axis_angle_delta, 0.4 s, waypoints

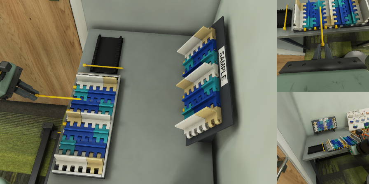R 165 467 903, 64 1 -76, 1 -100 0, 10. Base. Camera 568 16 1695, -5 53 -84, 99 10 0

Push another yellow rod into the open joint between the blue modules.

position: -5.3 -11.0 -1.6; rotation: -0.67 0.51 -0.54 0.3; gripper: 0.0
base: 0.0 0.0 0.0
